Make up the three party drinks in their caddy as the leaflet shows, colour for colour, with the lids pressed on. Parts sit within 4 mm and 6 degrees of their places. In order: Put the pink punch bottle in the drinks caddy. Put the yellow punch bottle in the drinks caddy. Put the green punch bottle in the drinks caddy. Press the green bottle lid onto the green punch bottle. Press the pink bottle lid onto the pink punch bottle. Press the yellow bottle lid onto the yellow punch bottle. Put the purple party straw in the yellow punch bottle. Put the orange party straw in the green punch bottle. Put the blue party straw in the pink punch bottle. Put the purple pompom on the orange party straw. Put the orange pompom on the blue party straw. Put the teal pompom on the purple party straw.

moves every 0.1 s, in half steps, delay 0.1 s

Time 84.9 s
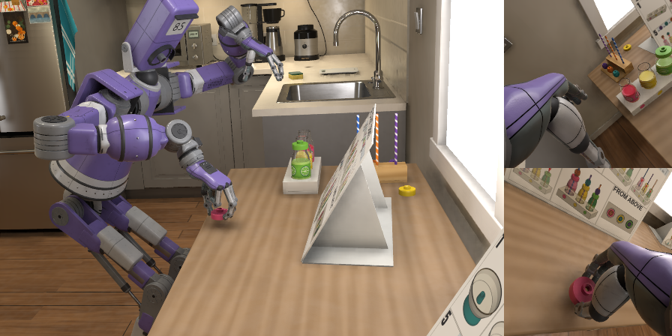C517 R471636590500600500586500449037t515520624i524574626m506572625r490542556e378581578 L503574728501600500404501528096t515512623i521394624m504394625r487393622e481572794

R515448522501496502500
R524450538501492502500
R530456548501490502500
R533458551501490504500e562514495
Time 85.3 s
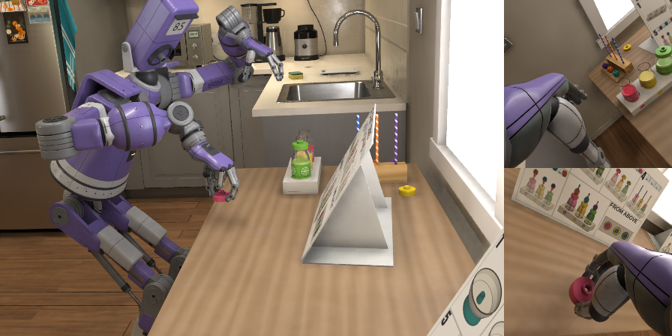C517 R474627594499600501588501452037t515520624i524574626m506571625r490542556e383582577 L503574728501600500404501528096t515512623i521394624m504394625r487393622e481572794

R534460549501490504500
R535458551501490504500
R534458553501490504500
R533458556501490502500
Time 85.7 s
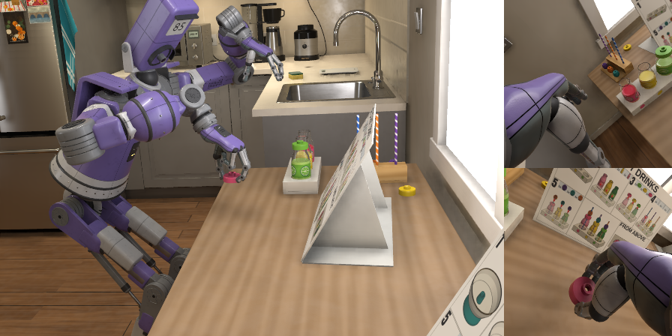C517 R481618605497600501591503458037t515520624i524574626m506571625r490542556e396585577 L503574728501600500404501528096t515512623i521394624m504394625r487393622e481572794

R530460555501490502500
R533460556501490502500
R535460557501490502500
R535460557503488503500
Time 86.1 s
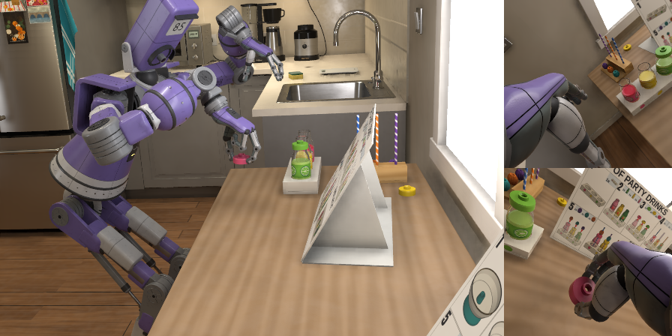C517 R488608618495600502594505466037t515520624i524574626m506571625r490542556e416585580 L503574728501600500404501528096t515512623i521394624m504394625r487393622e481572794

R533462556503488503500
R533470556501490502500
R534480560499490503500
R537490561501490504500
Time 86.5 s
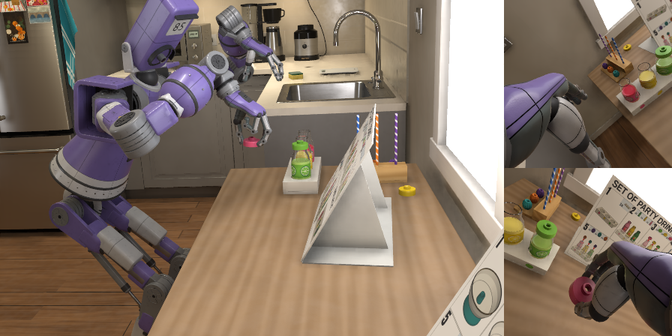C517 R495601630493600502596508474037t515520624i524574626m506571625r490542556e430583586 L503574728501600500404501528096t515512623i521394624m504394625r487393622e481572794

R538496565501488504500
R540498564500488504500
R542498563500488504500
R542500563501490504500
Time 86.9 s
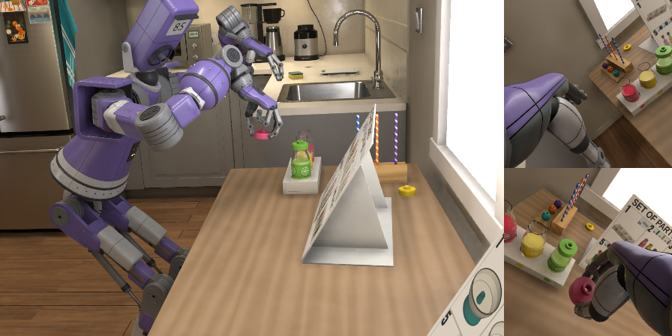C517 R503600643489599502598511482037t515520624i524574626m506571625r490542556e443581595 L503574728501600500404501528096t515512623i521394624m504394625r487393622e481572794

R541502561501490502500
R541504561501488502500
R544504562501488504500
R543502560501488504500
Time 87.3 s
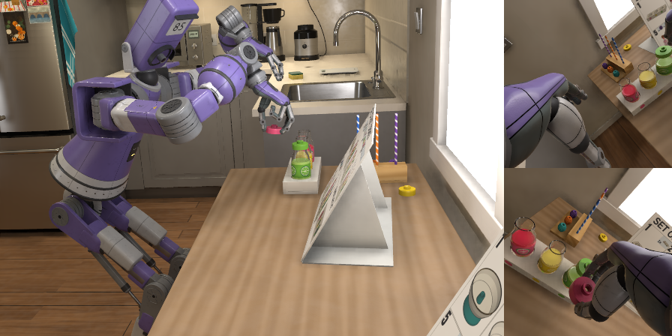C517 R512600656486599501598514490037t515520624i524573626m505571625r490542556e454580606 L503574728501600500404501528096t515512623i521394624m504394625r487393622e481572794

R539502556500490504500
R538502558501490504500
R539500562501488502500
R541502561501488502500
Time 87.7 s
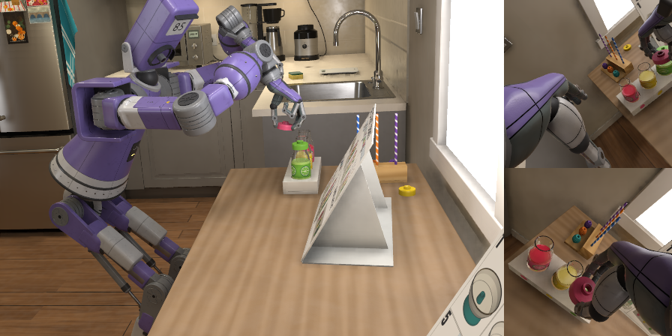C517 R519601667482598501598518496037t515520624i524573626m505571625r490542556e459578614 L503574728501600500404501528096t515512623i521394624m504394625r487393622e481572794

R543502560501488504500
R540504557501490504500
R535506555501490502500
R530512548500494500500
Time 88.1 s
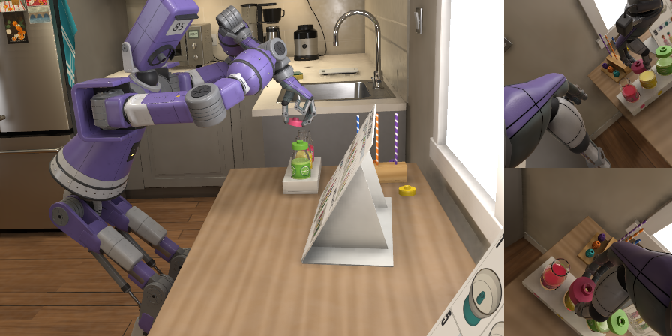C517 R528601680479598500598521505037t515520624i524573626m505571625r490542556e466576627 L503574728501600500404501528096t515512623i521394624m504394625r487393622e481572794

R527518541
R521522532
R517522526
R511516517
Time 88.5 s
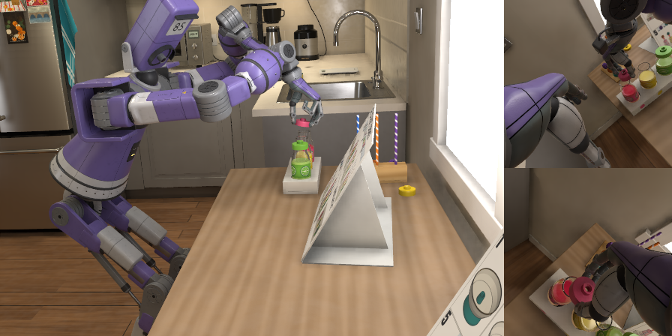C517 R533605689479598499597521508037t515520624i524573626m505571625r490542556e469575637 L503574728501600500404501528096t515512623i521394624m504394625r487393622e481572794

R509510512t503537487i498479494m500483494r500501500
hold
hold
hold
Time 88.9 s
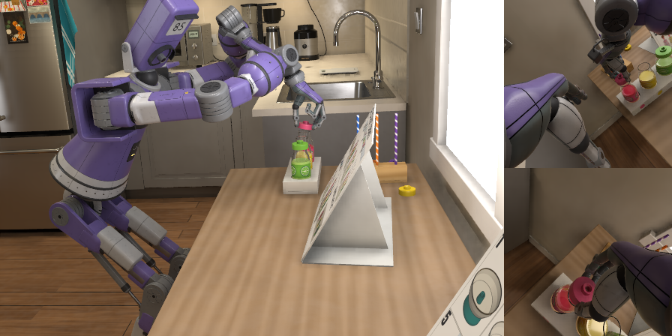C517 R535607691479598499597521508037t515520624i524573625m506571625r490543556e469576640 L503574728501600500404501528096t515512623i521394624m504394625r487393622e481572794

hold
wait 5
R501502502
R503504503
R503506503
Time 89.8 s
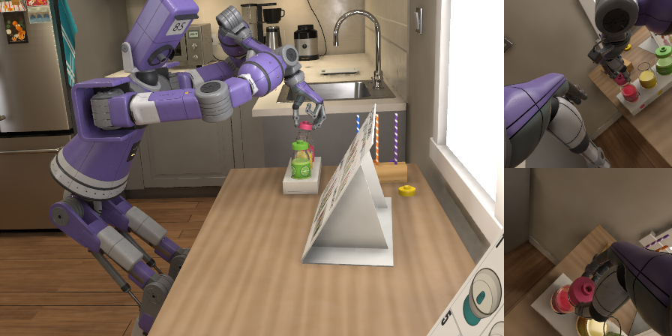C517 R535607691479598499598521508037t514520624i524573625m506571625r490543556e469576640 L503574728501600500404501528096t515512623i521394624m504394625r487393622e481572794

R503508501
R500508500t505537487i497479494
hold
R498502501
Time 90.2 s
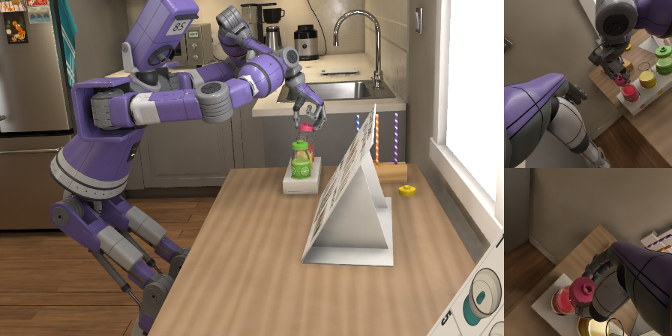C517 R536609692479598499598521508037t515520624i524573625m506571625r490543556e469577641 L503574728501600500404501528096t515512623i521394624m504394625r487393622e481572794

R496502501
R494502500
R493502498
R495502498
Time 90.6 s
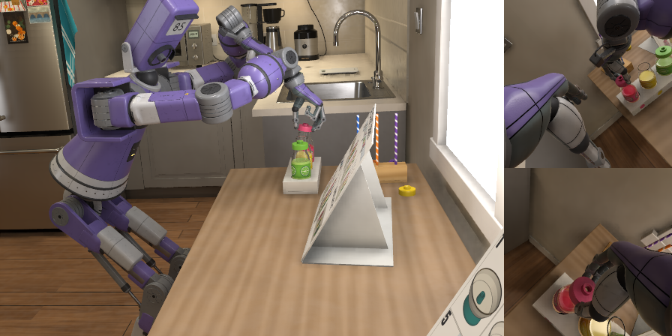C517 R535609692479598499598521508037t515520624i523573625m506571625r490543556e469577640 L503574728501600500404501528096t515512623i521394624m504394625r487393622e481572794

R496502500
hold
R497502499
R497502499499500498500
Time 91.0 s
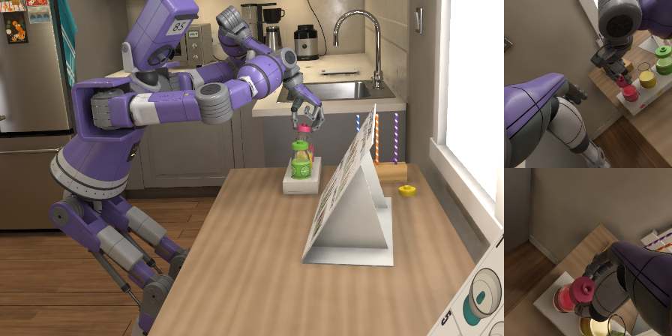C517 R534609692479598499598521508037t515520624i523573625m506571625r490543556e469578639 L503574728501600500404501528096t515512623i521394624m504394625r487393622e481572794

R496504501500500494500
R496504501501500491500
R496504500502500488500
R496500500502500488500
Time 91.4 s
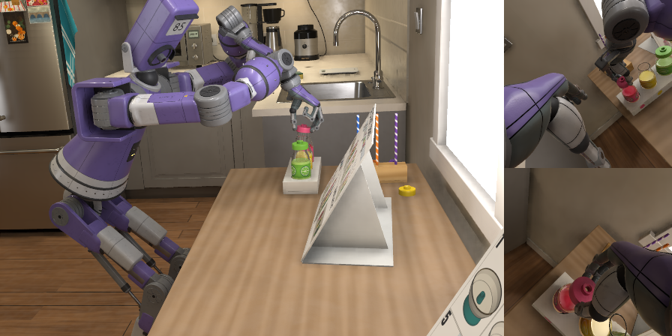C517 R534610692485599499599515508037t515520624i523573625m506571625r490543556e468579636 L503574728501600500404501528096t515512623i521394624m504394625r487393622e481572794

R496500500502500488500
R496502501502500488500
R496502501500500489500
R498502501501500491500
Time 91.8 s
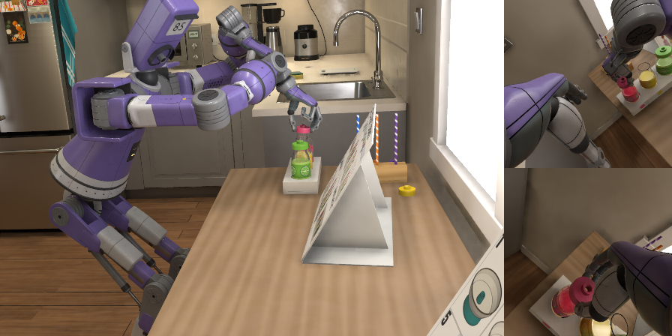C517 R533610692493600500599507508037t515520624i523573625m506571625r490543556e468581633 L503574728501600500404501528096t515512623i521394624m504394625r487393622e481572794

R499502498501500491500
R499502498502500493500
R500502500500500496500
R500504500
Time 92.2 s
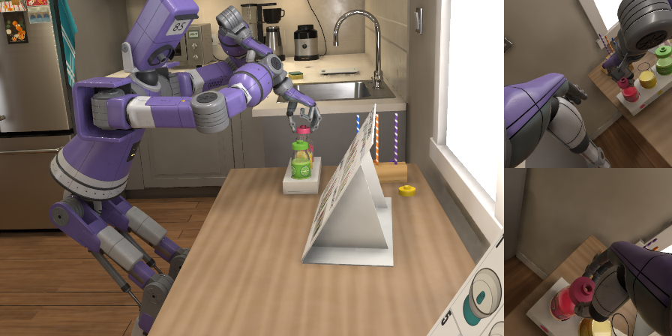C517 R533610692499600501600501508037t515520624i523573625m506571625r490543556e467582630 L503574728501600500404501528096t515512623i521394624m504394625r487393622e481572794

R502506499
R503506501
R503506501
R501506502
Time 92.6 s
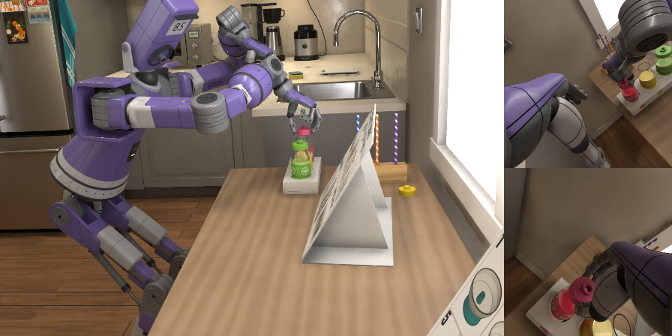C517 R534612692499600500600501508037t515520624i523573625m506571625r490543556e467582630 L503574728501600500404501528096t515512623i521394624m504394625r487393622e481572794

R501506502499500498500
R503504501
R502504499
R500504500
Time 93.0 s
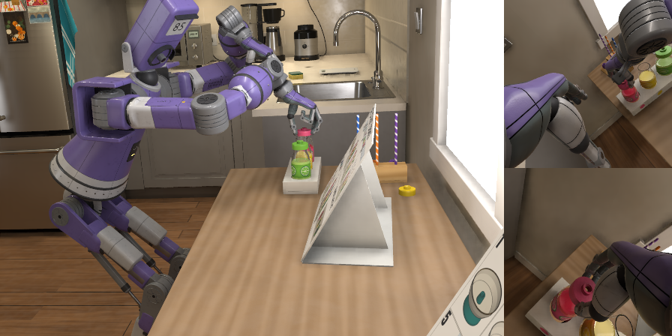C517 R534613692500600500600500508037t515520624i523573625m506571625r490543556e467583630 L503574728501600500404501528096t515512623i521394624m504394625r487393622e481572794

R500506500
R498508501
hold
R500500500
